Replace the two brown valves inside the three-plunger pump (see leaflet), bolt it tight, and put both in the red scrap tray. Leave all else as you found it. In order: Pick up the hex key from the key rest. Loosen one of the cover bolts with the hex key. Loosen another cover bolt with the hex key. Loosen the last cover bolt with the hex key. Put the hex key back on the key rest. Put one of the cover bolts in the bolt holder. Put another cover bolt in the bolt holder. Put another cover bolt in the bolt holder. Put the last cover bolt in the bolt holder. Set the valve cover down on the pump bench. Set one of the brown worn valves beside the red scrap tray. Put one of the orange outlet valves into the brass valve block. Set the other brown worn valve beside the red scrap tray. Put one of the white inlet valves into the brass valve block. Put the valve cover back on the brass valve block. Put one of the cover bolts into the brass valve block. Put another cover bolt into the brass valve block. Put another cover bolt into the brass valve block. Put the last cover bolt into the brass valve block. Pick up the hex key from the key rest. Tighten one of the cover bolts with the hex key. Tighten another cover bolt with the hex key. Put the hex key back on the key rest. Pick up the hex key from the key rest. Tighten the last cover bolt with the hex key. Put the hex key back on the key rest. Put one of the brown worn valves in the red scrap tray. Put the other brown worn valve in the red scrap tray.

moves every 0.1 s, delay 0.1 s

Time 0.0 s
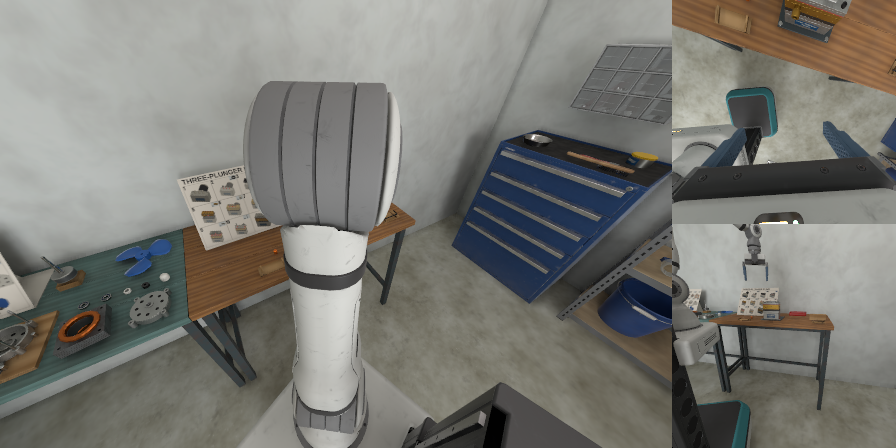C541 R506604374501600498563501578110e497520286 E449540

hold
B500500497
B500500488
B500500474
R501500500 B500500457
B500500440
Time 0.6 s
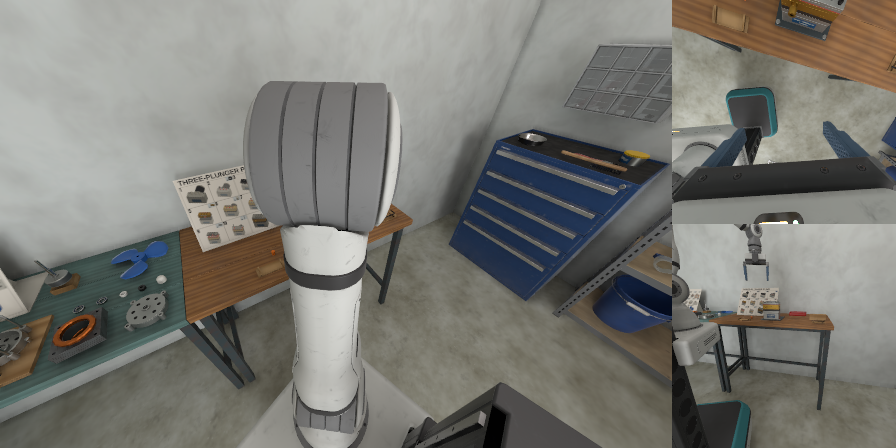C541 R506604374501600498563501578110e497520286 E449540

R501500500 B500500426
B500500412
R501500500 B500500401
B501500390
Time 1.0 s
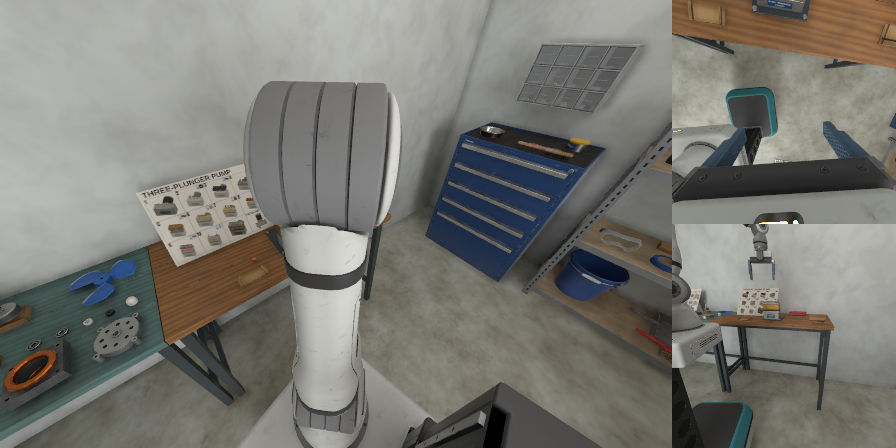C541 R507604374501600498563501578110e497520287 E449540

R501500501 B501500384
R500500501500501500500 B500501380
B501499380
B503498382
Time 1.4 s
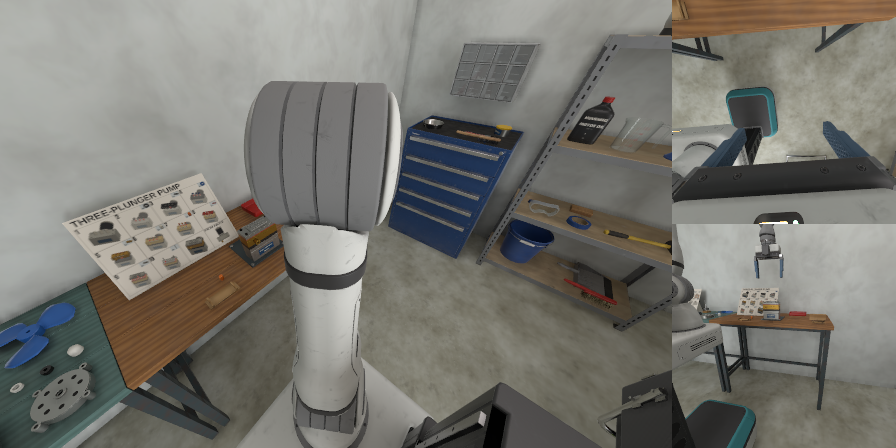C541 R507603375501600499563501577110e497520288 E449540

B498503397
B498502408
R500499498 B501497426
B500500439
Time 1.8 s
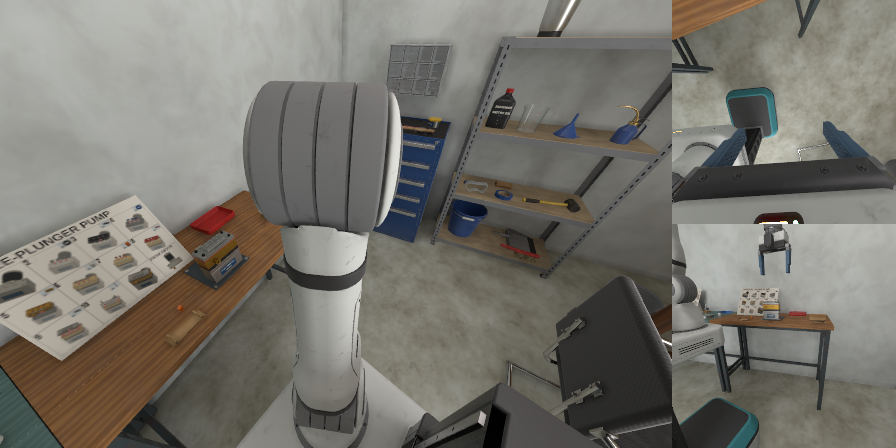C541 R507604374500600498563502577110e497520285 E449540

B499501452
B501499467
R499503505499499500500 B502500479
R498500500 B509500487
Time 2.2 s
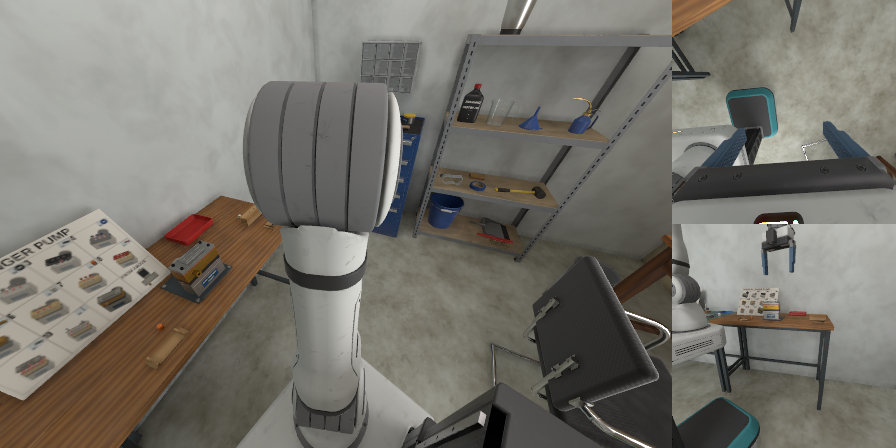C541 R507604374500600497563502578110e497520286 E449540

B519500492
B530500495
B539500496
B546500496
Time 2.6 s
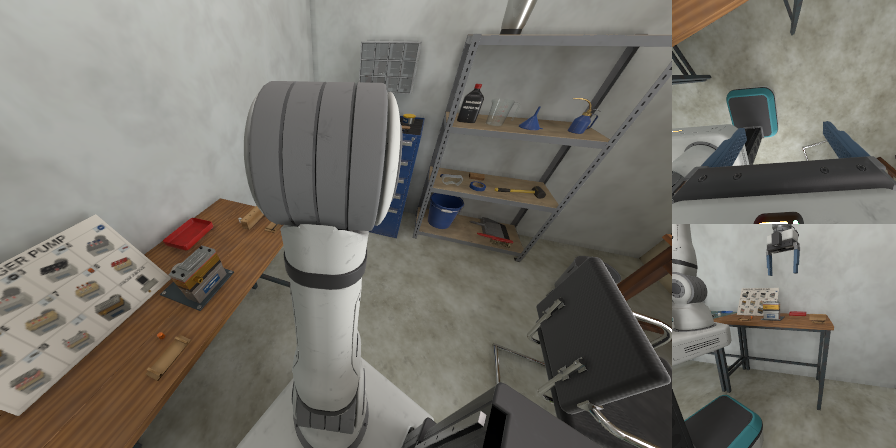C541 R506604374500600498563502578110e497520287 E449540

B551500497
B553500497
B553500497
B551500498
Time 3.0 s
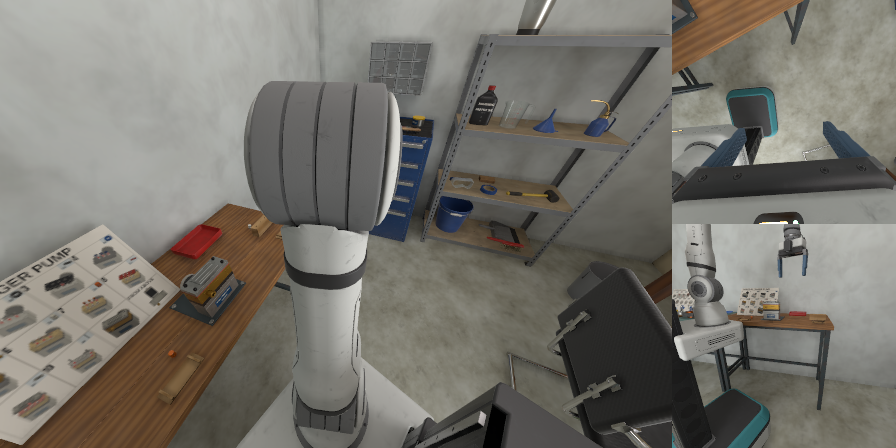C541 R506604374500600498563502578110e497520287 E449540

B547499498
B539499498
B530499498
B519499499
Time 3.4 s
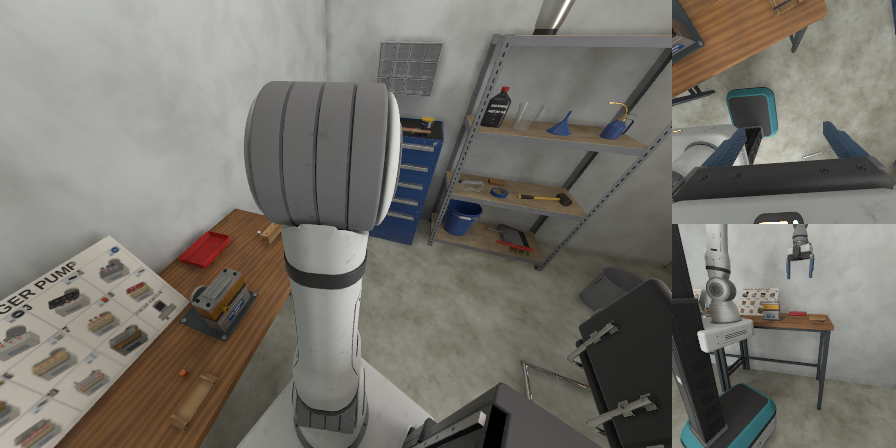C541 R506604374501600497563502578110e498520286 E449540

B509499499
hold
hold
hold
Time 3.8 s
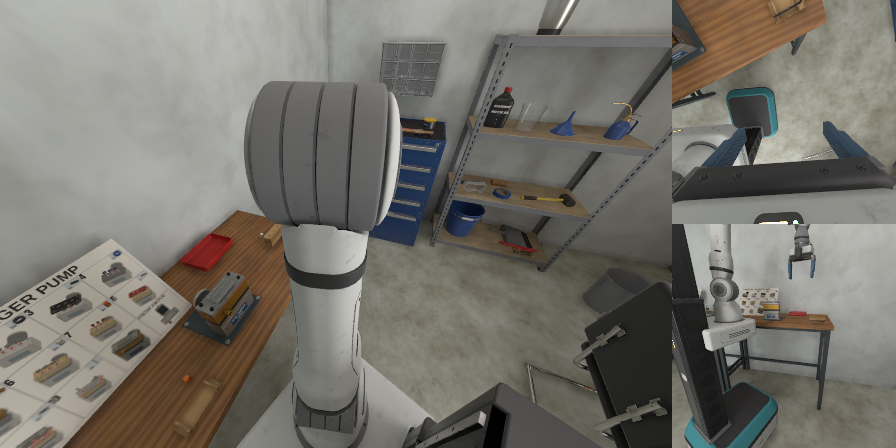C541 R506604374500600498563502578110e497520287 E449540

hold
hold
R494508508498506502460 B500500500
R486517518496514504460
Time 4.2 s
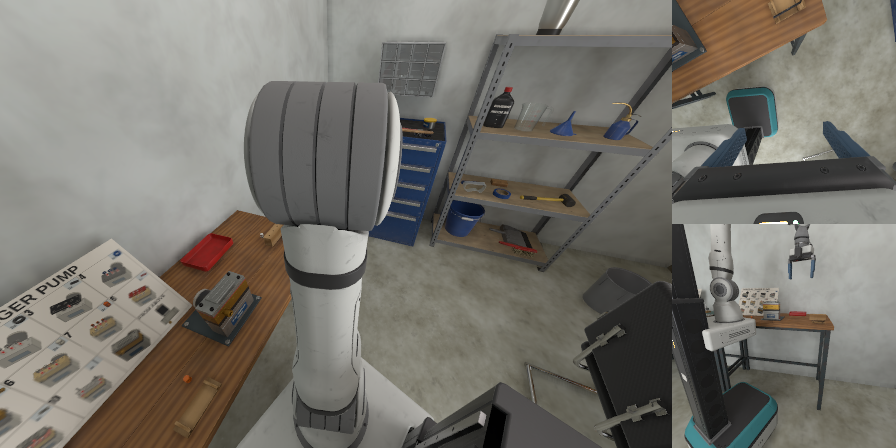C541 R506604375499600497564503576110e497520289 E449540

R478528529494522506460
R473533534493527508460
R470537537494529510460
R469539539495530511460
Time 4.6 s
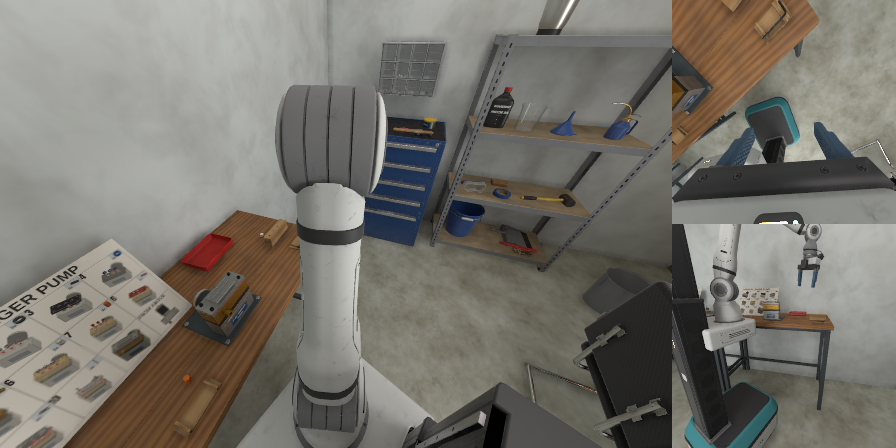C541 R496617388487599490585516549076e498524308 E449540

R468540540496531512460
R468541540497531512460
R467543541499530512460
R467545541500529512462
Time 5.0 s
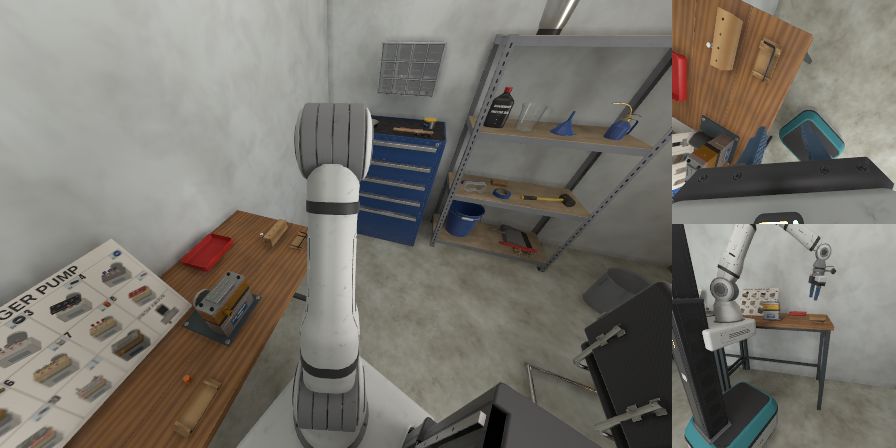C541 R483634404468595495594532509040e498532326 E449540

R469546541501528512500
R473547539502526511500
R479544530503521508500
R485539521503516506500
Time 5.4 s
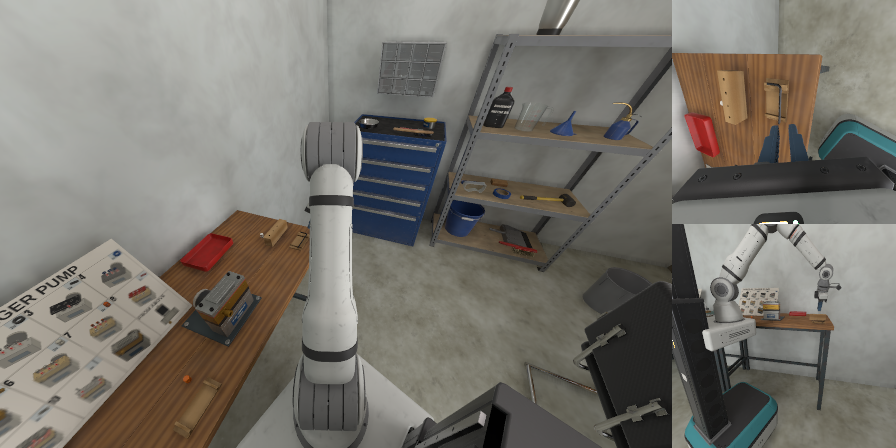C541 R473652419456589509586545478011e497542341 E449540

R490529512502509503500
R493520507
R496510503
hold
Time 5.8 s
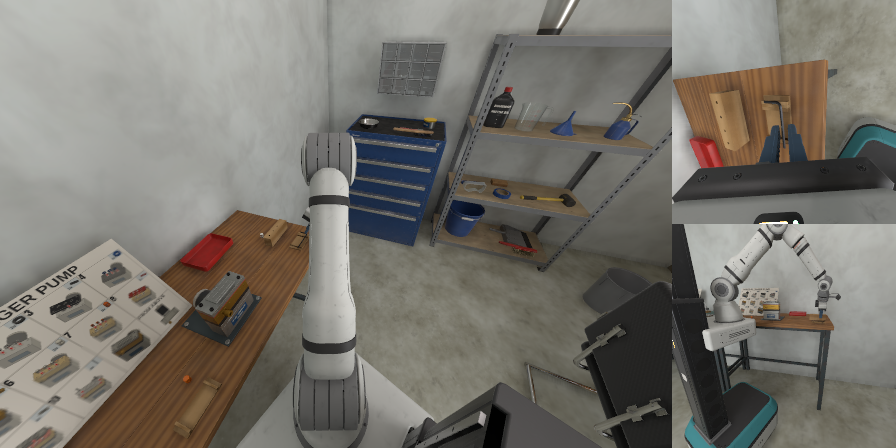C541 R469661423454588514583548472011e496547346 E449540

hold
hold
hold
R496505501
R493510503
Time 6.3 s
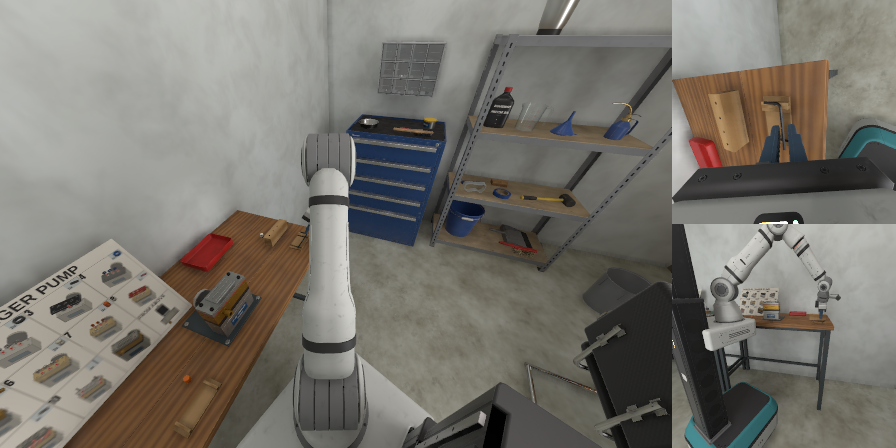C541 R469662423454588514583548472011e495548347 E449540

R491513503
R492511504
R494510503
R495509503
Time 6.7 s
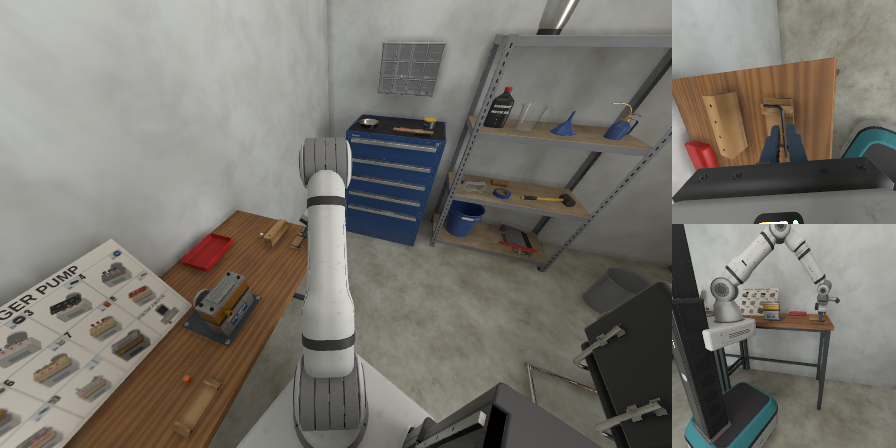C541 R466667424454588514583548472011e494551350 E449540

R496507502
R496506501
R497505500
R498504500
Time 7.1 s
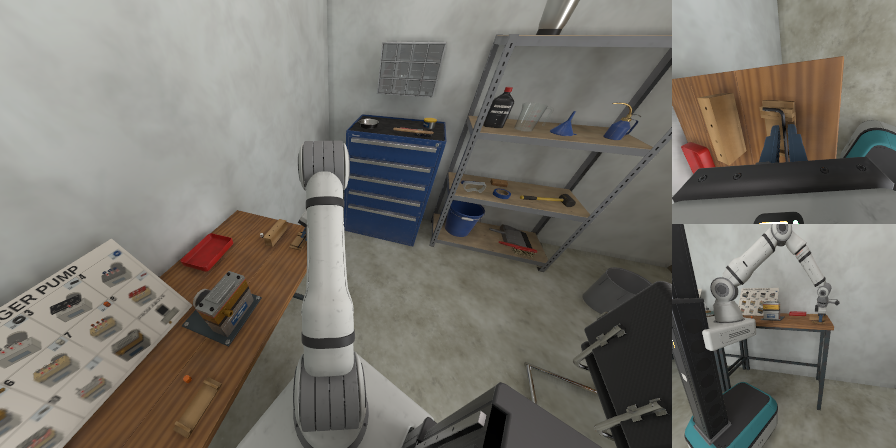C541 R464670425454588514583548472011e493553351 E449540

R499502500
hold
hold
hold
R500499500500501501489
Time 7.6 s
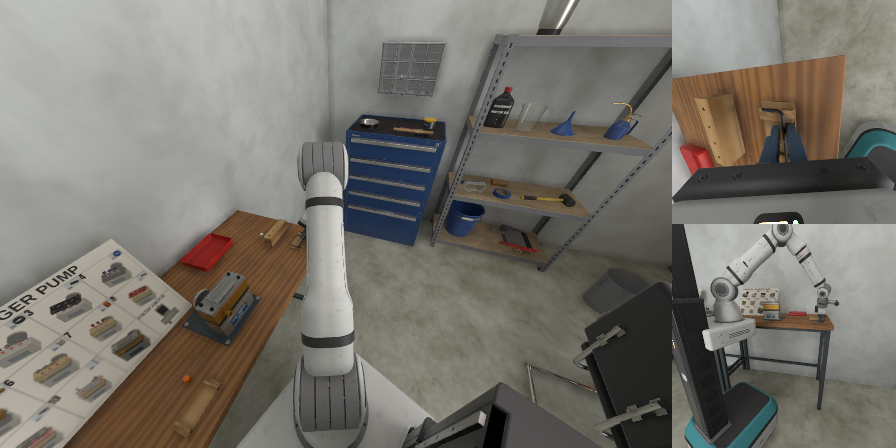C541 R464670425454588514583548472011e492553352 E449540

hold
R500500500500500500500
hold
R500496499
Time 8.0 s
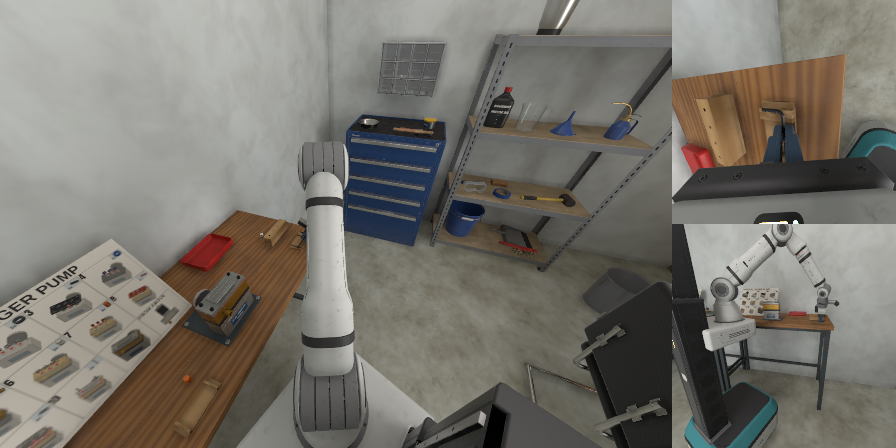C541 R464670425454588514583548472004e493553352 E449540

R501489499
R500480497499502499500
R498474494498505496500
R493469485496509491500
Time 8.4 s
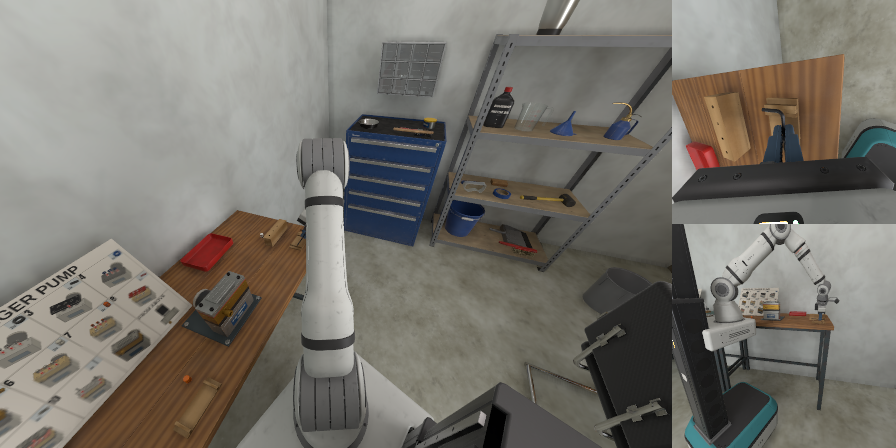C541 R464664424456589515583546468004e492549347 E449540

R488466475493515486500
R484466468490519482500
R483468466488522481500
R483470466486523481500
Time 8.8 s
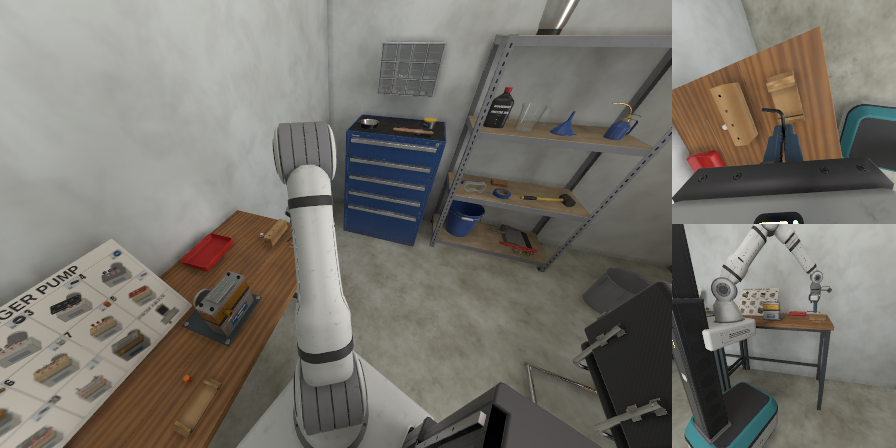C541 R458650413480597511580523444004e484538334 E449540

R482471464484524482500
R481472461482524482500
R480474459481524484500
R479475458479524486500
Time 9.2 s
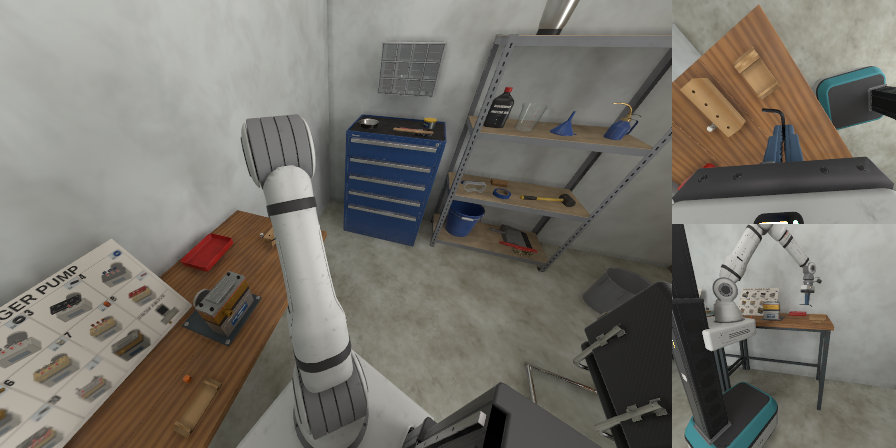C541 R450639398504600491559490420004e476536328 E449540

R477475456477524488500
R475475456476524490500
R473476456476524492500
R472477457475525494500
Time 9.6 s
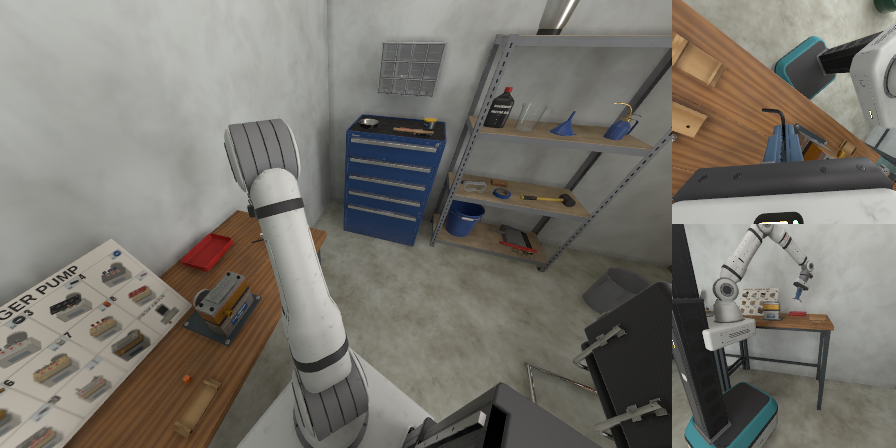C541 R441630382510591459526458413004e470538329 E449540

R471478458474525496500
R471479459474524499500
R470481458474524501500
R469484458475524503500
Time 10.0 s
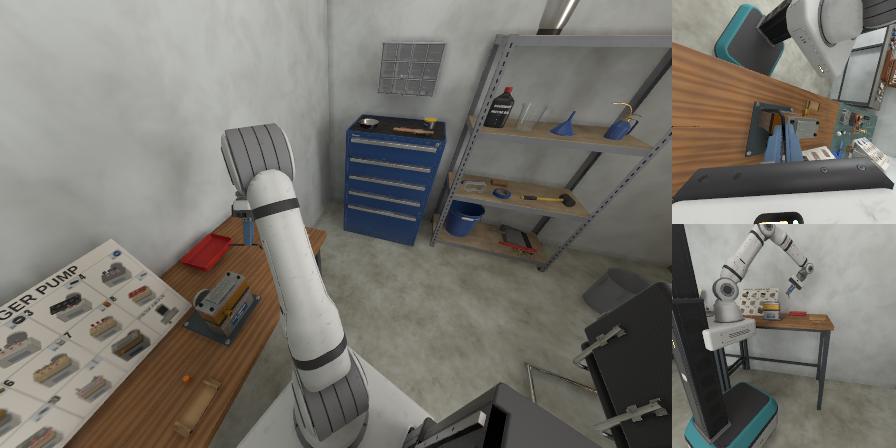C541 R430622365495572430497430429004e469539331 E449540

R468490462476524504500
R473496469479521505500
R483506482486514504500
R493511493493507503500
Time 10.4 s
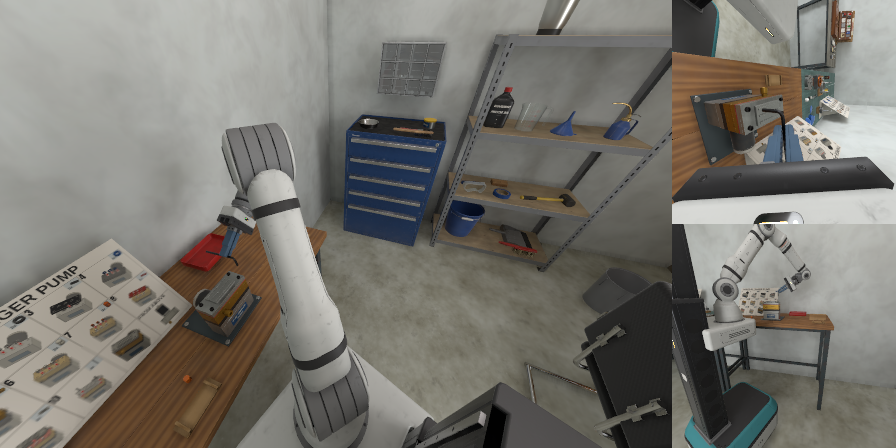C541 R420622353470549418484413453004e469540331 E449540

R498509499
hold
hold
R501506501501500500500
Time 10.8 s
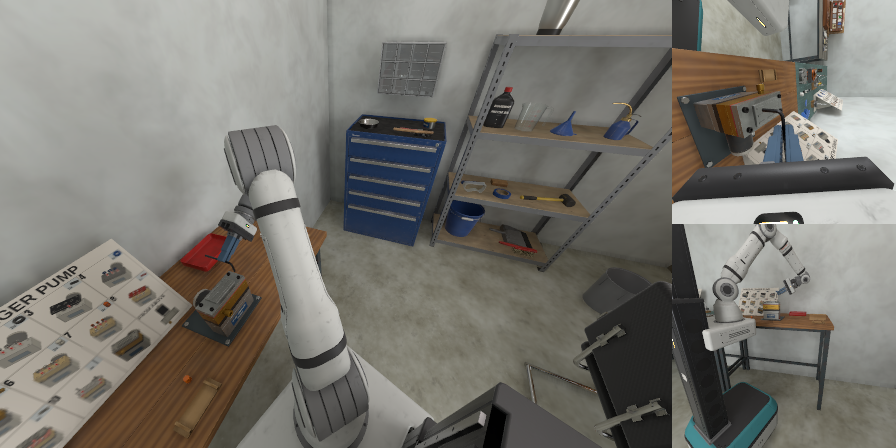C541 R420623353469548418484412455004e469541333 E449540

R502512503
R501514502
R500511501
R499509500
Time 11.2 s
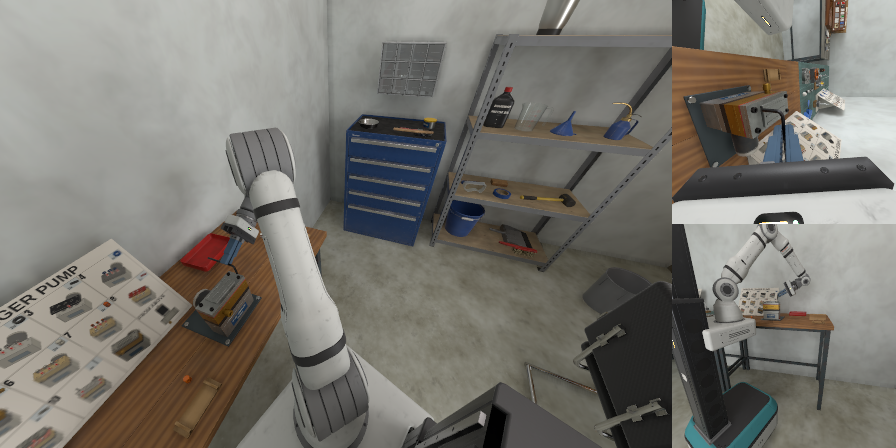C541 R420628353469548418484413454004e468542335 E449540

R500508500
R500506501
R500505500
R500504500
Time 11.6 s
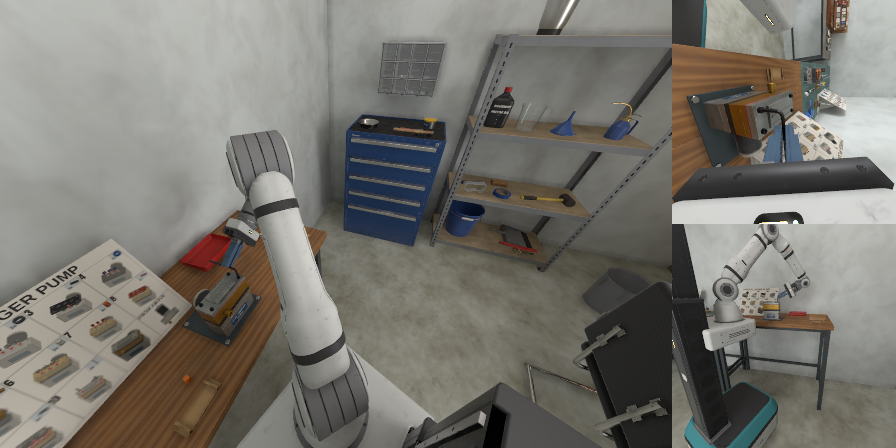C541 R420631353469548418484413454004e467544336 E449540

R500504499
R500503500
hold
hold
R500501498501494500500
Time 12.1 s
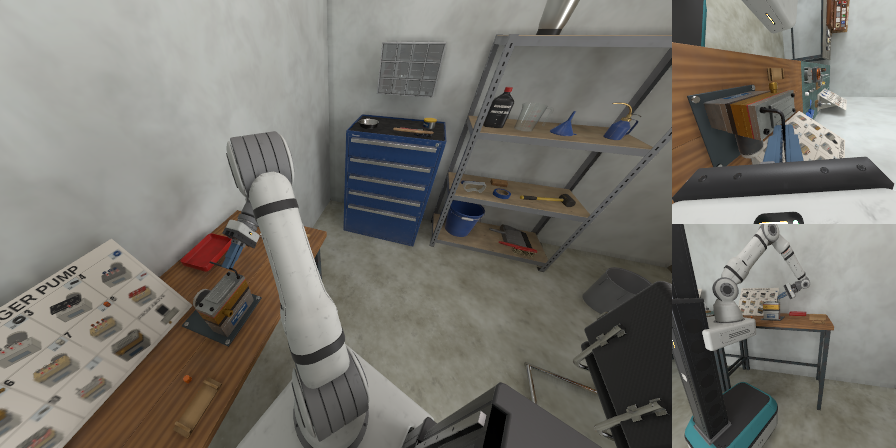C541 R420632353469548418484412454004e467544336 E449540

R500501496501487500500
R499501494500480500500
R499501493500477500500
R500501492500474500500
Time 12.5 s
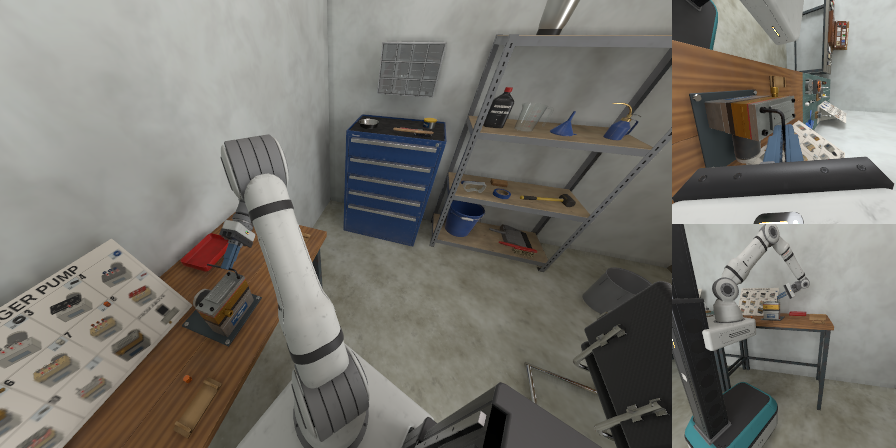C541 R419632352485548414493413452004e461548337 E449540

R500501492500472501500
R500501492500474501500
R500501494500479501500
R500501496500488501500
